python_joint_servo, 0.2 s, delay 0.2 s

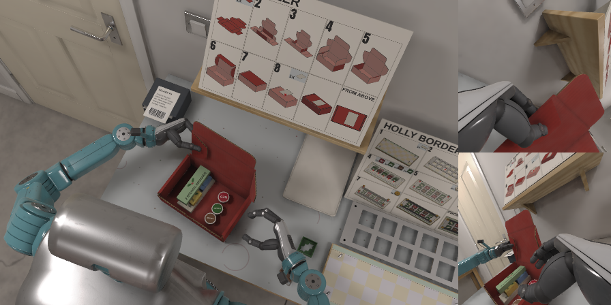R joints -21 61 -9 126 138 -23 -27, 322 -159 1003, -10 93 -35, 97 17 18, 44, tips 15 18 124, 21 77 125, 4 76 125. L joints 23 35 -33 96 119 -31 14, 477 67 1018, -15 -99 0, -99 15 9, 1, tips 16 -30 123, 21 -46 124, 4 -46 125. Torso joints 359. Base. Camera 9 -245 2281, 35 17 -92, 44 -90 0
right.servo_j([-0.366, 1.065, -0.151, 2.194, 2.403, -0.405, -0.468])
right.gripper.move(0.044)
right.move_thumb(0.015, 0.018, 0.124)
right.move_index(0.021, 0.077, 0.125)
right.move_middle(0.004, 0.076, 0.125)
left.servo_j([0.400, 0.619, -0.582, 1.683, 2.080, -0.547, 0.240])
left.gripper.move(0.001)
left.move_thumb(0.016, -0.030, 0.123)
left.move_index(0.021, -0.046, 0.124)
left.move_middle(0.004, -0.046, 0.125)
torso.move(0.359)
base.move(0.000, 0.000, 0.000)

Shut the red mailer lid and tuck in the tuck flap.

right.servo_j([-0.420, 0.941, -0.075, 2.152, 2.461, -0.393, -0.331])
right.move_index(0.022, 0.077, 0.125)
left.servo_j([0.398, 0.614, -0.581, 1.675, 2.082, -0.551, 0.232])
left.gripper.move(0.000)
left.move_thumb(0.019, -0.062, 0.108)
left.move_index(0.018, -0.026, 0.112)
left.move_middle(0.005, -0.033, 0.117)
torso.move(0.361)
